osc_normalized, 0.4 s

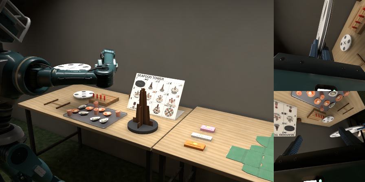R 570 -212 1141, 51 55 -67, -73 68 0, 110. L 562 200 1082, 100 5 3, 3 0 -100, 10. Base. Camera -656 -1208 1543, 81 50 -32, 53 -85 0

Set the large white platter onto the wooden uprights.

[0.000, 0.000, 0.000, 0.000, 0.000, 0.000, -1.00, 0.000, 0.000, 0.000, 0.000, 0.000, 0.000, 1.00, 0.010, -0.368, 0.003]
